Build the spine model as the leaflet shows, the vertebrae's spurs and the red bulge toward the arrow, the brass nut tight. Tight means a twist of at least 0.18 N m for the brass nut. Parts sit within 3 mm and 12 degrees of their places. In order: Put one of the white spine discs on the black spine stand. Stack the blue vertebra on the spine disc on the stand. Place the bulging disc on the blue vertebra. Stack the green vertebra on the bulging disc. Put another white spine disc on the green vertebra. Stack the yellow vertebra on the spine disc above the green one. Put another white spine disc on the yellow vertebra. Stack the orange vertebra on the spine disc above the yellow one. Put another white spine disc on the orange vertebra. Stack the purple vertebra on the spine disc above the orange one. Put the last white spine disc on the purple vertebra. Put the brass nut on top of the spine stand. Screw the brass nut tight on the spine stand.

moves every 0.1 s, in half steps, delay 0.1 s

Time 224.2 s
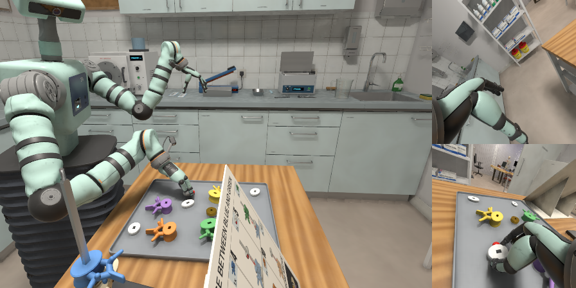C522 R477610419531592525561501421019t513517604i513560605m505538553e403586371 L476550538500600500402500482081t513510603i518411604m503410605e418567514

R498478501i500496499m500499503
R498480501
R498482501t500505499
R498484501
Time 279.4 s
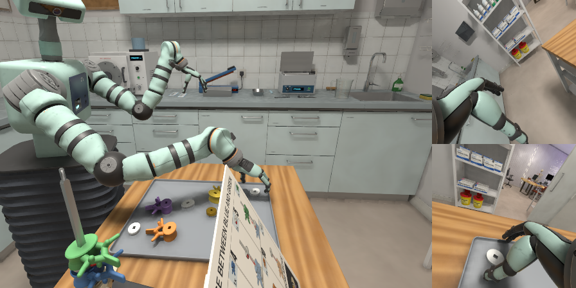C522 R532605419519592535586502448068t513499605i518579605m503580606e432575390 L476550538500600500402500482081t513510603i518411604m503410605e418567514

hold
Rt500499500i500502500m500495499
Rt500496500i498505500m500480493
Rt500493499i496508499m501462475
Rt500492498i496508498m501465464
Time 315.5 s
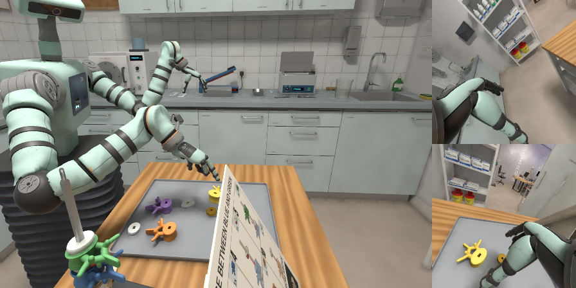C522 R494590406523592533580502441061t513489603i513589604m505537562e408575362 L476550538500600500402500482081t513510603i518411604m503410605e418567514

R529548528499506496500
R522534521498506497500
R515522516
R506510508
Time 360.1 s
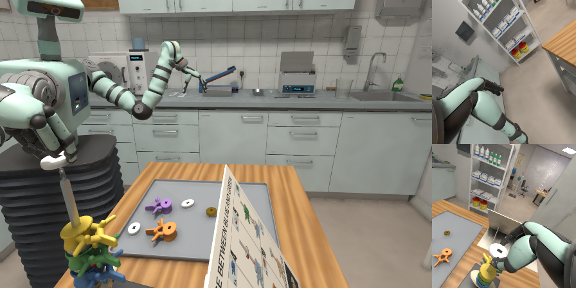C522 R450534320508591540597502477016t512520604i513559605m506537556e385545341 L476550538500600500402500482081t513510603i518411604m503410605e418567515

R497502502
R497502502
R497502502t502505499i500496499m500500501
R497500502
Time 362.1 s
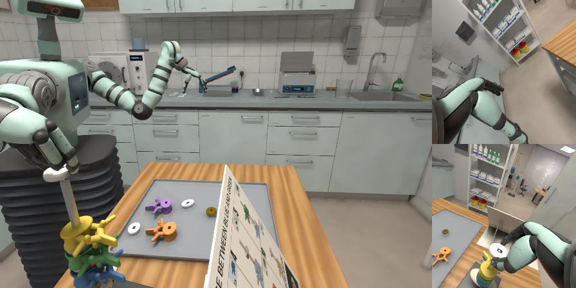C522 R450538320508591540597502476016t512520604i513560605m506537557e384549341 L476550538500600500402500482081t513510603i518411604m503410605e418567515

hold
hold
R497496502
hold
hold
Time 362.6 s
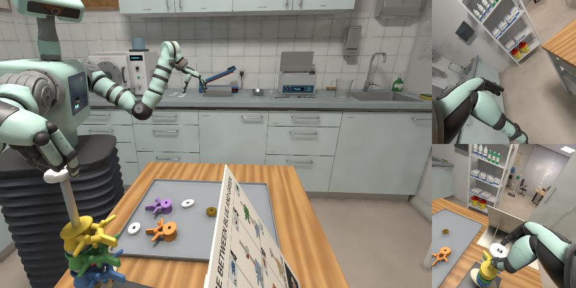C522 R450539320508591540597502476016t512520604i513560605m506537557e384549341 L476550538500600500402500482081t513510603i518411604m503410605e418567515

R497498502
R497500502
R497502502
R497502502
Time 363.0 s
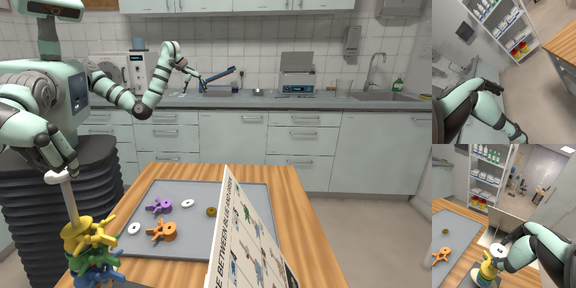C522 R450539320508591540597502476016t512520604i513560605m506537557e384550341 L476550538500600500402500482081t513510603i518411604m503410605e418567515

R497502502
R497502502t501504500
R497500502
R497500502
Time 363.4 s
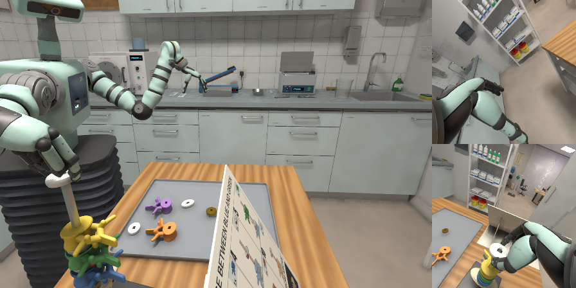C522 R450541320508591540597502476016t513520604i513560605m506537557e384551342 L476550538500600500402500482081t513510603i518411604m503410605e418567515

R497502502
R498504501
R497502502
R497500502
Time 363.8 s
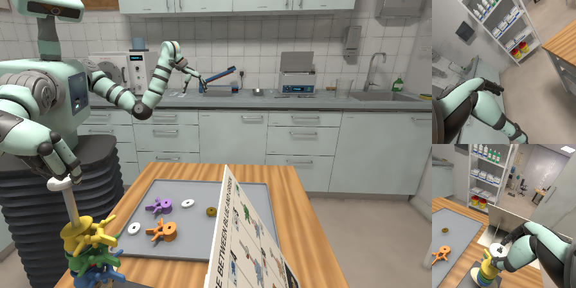C522 R450542320508591540597502476016t513520605i513560605m506537557e384552342 L476550538500600500402500482081t513510603i518411604m503410605e418567515

R497500502
R497502502
R496502501
R496502501e508508504
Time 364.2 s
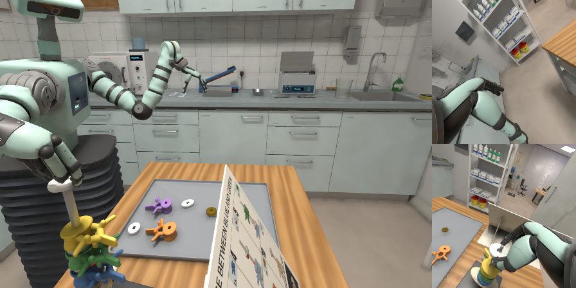C522 R450543320508591540597502476016t513520605i513560605m506537557e384552342 L476550538500600500402500482081t513510603i518411604m503410605e418567515

R497504502
R497506502
R497508502
R497508502
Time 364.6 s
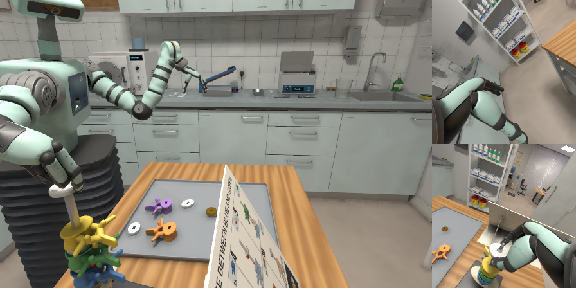C522 R450545320508591540597502476016t513520605i513560605m506537557e385554343 L476550538500600500402500482081t513510603i518411604m503410605e418567515

R497506502
R498506501
R497508502
R497508502
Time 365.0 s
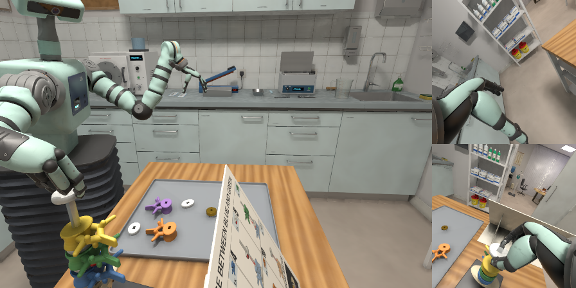C522 R450547320508591540597502476016t513520605i513560605m506537557e385556344 L476550538500600500402500482081t513510603i518411604m503410605e418567515

R497506502
R497508502
R497508502
R497506502
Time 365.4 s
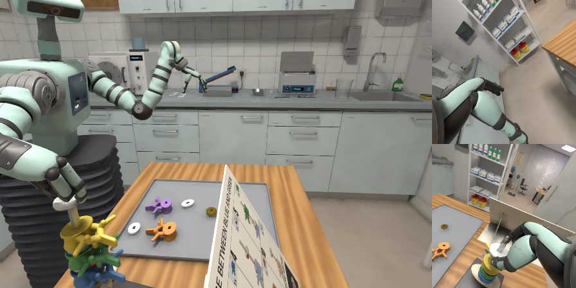C522 R450550320508591540597502476016t513520605i513560605m506537557e385558344 L476550538500600500402500482081t513510603i518411604m503410605e418567515

R497506502
R497508502
R497510502
R497508502
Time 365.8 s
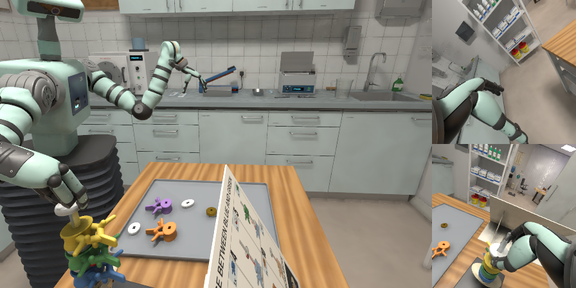C522 R450553320508591540597502476016t513520605i513560605m506537557e385560345 L476550538500600500402500482081t513510603i518411604m503410605e418567515

R497506502
R497508502e510512507
R497508502
R498508501
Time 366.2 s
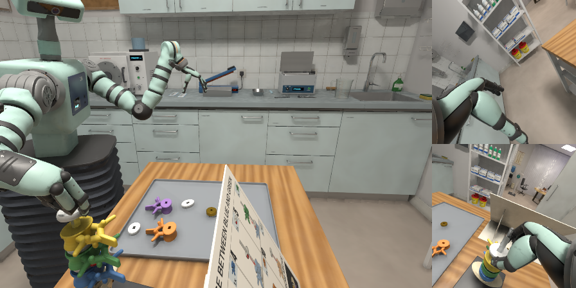C522 R450555320508591540597502476016t513520605i513560605m506537557e386562346 L476550538500600500402500482081t513510603i518411604m503410605e418567515

R498508501
R497508502
R497506502
R497506502
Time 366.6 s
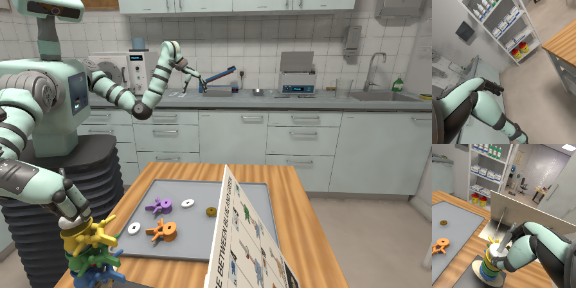C522 R450557320508591540597502476016t513520605i513560605m506537557e386564347 L476550538500600500402500482081t513510603i518411604m503410605e418567515

R497506502
R498504501
R497502502
R497500502
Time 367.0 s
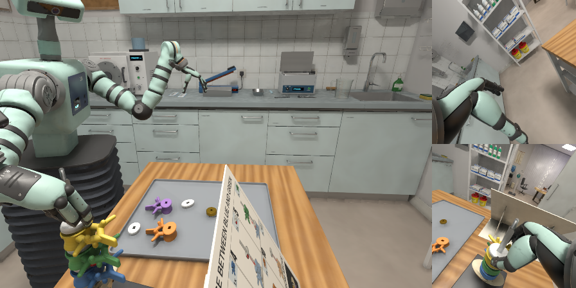C522 R450559320508591540597502476016t513520605i513560605m506537557e386565348 L476550538500600500402500482081t513510603i518411604m503410605e418567515

R497500502
R497500502
R497500502
R497502502t500505499i501495499
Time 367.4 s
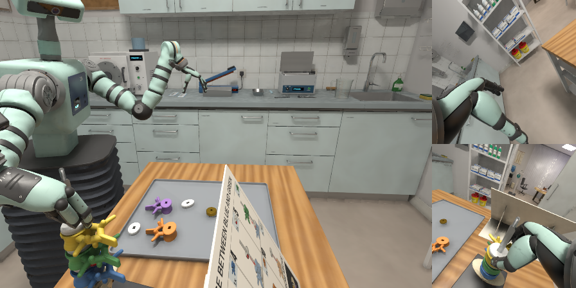C522 R450560320508591540597502476016t513520605i513560605m506537557e386566348 L476550538500600500402500482081t513510603i518411604m503410605e418567515

R497496502t500506499i501494499m500500499
Rt500506499i501493499
Rm500501498
hold
hold
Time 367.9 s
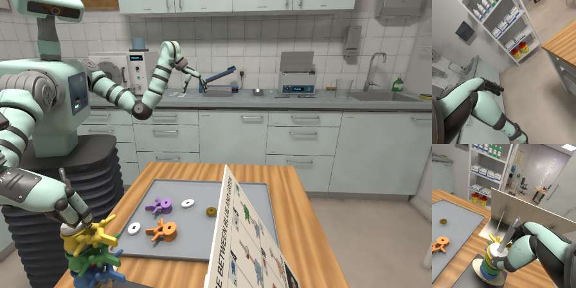C522 R450560320508591540597502476016t513520604i513560605m506538555e386566348 L476550538500600500402500482081t513510603i518411604m503410605e418567515

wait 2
Rt500503499i500497499
Rt500499500i500501500
hold
Rt500498500i500502500
Rt500498500i500502500
Rt500496500i500503500
Rt500492500i500507500m500499503
Ri500505500m500500505
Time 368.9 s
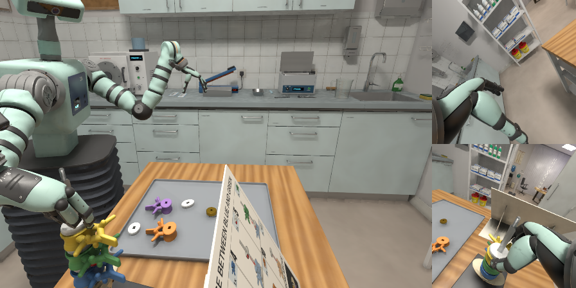C522 R450560320508591540597502476023t512515604i513565605m506537555e386566348 L476550538500600500402500482081t513510603i518411604m503410605e418567515

hold
Ri500501500m500500504
hold
Rm500499502
hold
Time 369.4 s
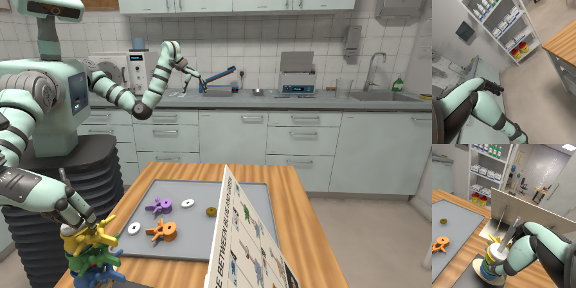C522 R450560320508591540597502476029t512511604i513568605m506537562e386566348 L476550538500600500402500482081t513510603i518411604m503410605e418567515

hold
R495484496
R493468491
R492452486500498500500
R490438487499494498500t501497500i500503500
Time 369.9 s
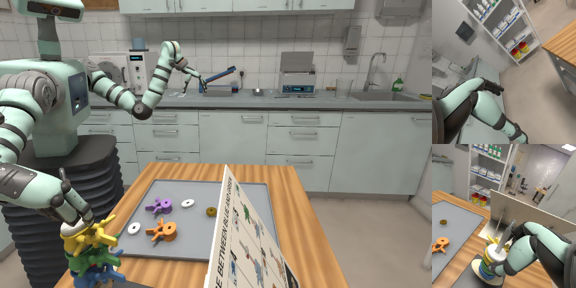C522 R449556318508591540597502476029t512511604i513568605m506536562e385560345 L476550538500600500402500482081t513510603i518411604m503410605e418567515

R491420495499488498500e504432476
R491406502499484498500t500498500e503420478
R492400506499482498500t500497500i500503500e501412482
R493404513500480497500e495406484
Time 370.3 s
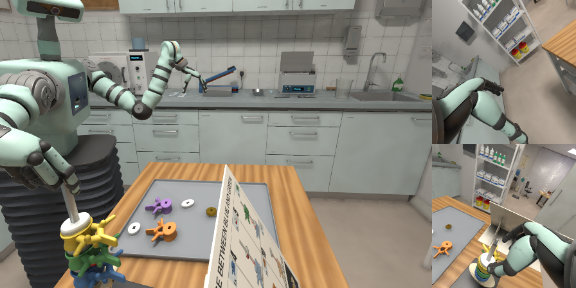C522 R448538317505592540599501486033t513508604i513571605m506536562e385543340 L476550538500600500402500482081t513510603i518411604m503410605e418567515

R498426537500474497500t500495500i500504500
R504454560500470497500t500498500i500502500
R508486579502468499500t500495500i500505500
R511516590503468500500t500498500i500502500
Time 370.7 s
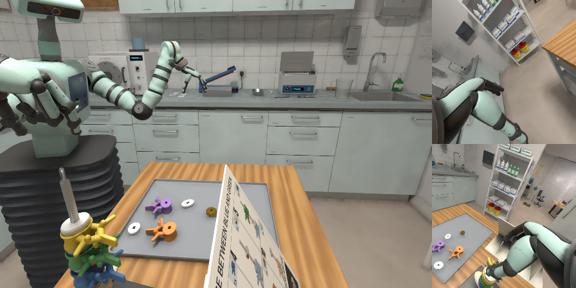C522 R448525326498592540600500507039t513504604i513574605m506536562e383534339 L476550538500600500402500482081t513510603i518411604m503410605e418567515

R511532590503470500500t500494500i500505500
R512540587503472500500t500497500i500502500e508548507
R510544588504472499500t500495500i500505500e515552509
R511544590504474499500i500503500e516548511
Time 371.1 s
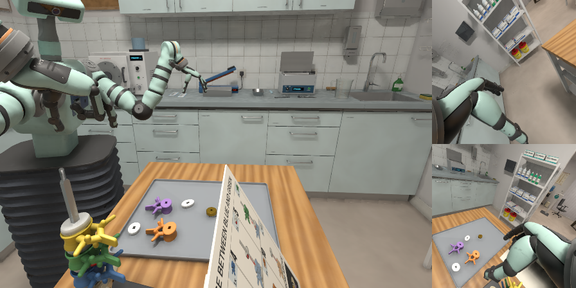C522 R451533346488591539596500529046t513499605i513579605m506536562e384542340 L476550538500600500402500482081t513510603i518411604m503410605e418567515

R513546589503474500500t500495500i500505500e519542511
R514548587503472500500t500497500i500502500e524544514
R516550583504472499500t500496499i500504499
R517554581503470500500
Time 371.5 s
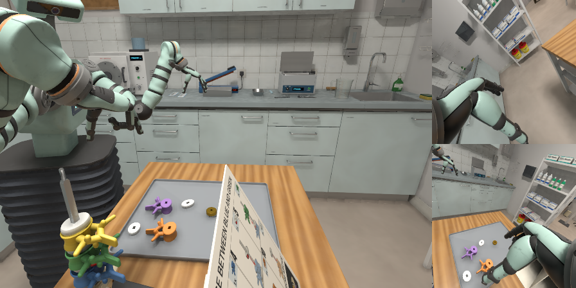C522 R454543364479590537588500548054t513494605i513584605m506536562e389551343 L476550538500600500402500482081t513510603i518411604m503410605e418567515

R517560578502468499500t500496499i500505499
R517562571502466499500e540550529
R518566559502466499500
R519568548502466499500t500499500
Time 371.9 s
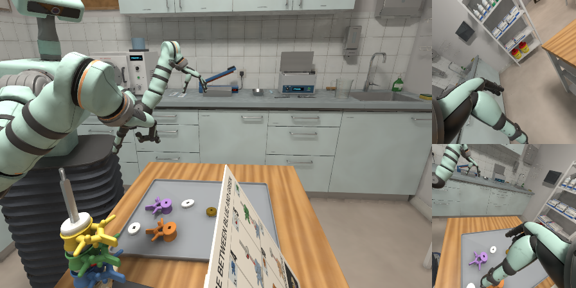C522 R458557380470590532573500568060t513490603i513588604m506536562e396560348 L476550538500600500402500482081t513510603i518411604m503410605e418567515

R520570533500466497500
R519572515499466498500
R520576497499466498500
R521578481498466497500e529504515
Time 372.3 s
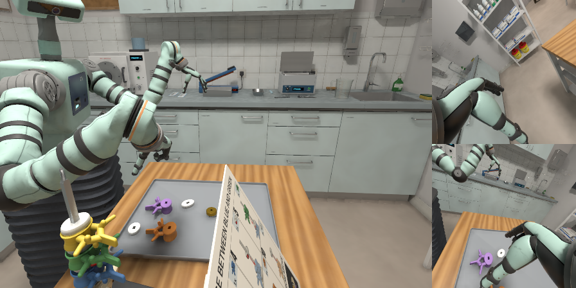C522 R463574384463590523553500585060t512489603i513588604m506536562e403566354 L476550538500600500402500482081t513510603i518411604m503410605e418567515

R521578471499466496500e529492511
R520574467499466496500e535490513
R517564469496470495500e537492515
R513554475496476495500e531492514
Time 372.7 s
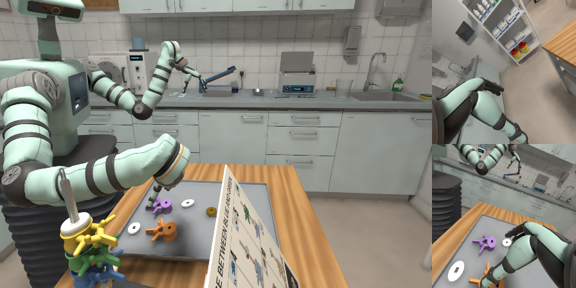C522 R467592378460591513529499596060t513489603i513588604m506536562e410564356 L476550538500600500402500482081t513510603i518411604m503410605e418567515

R509538483498484497500
R504524489498488497500
R501510494
hold
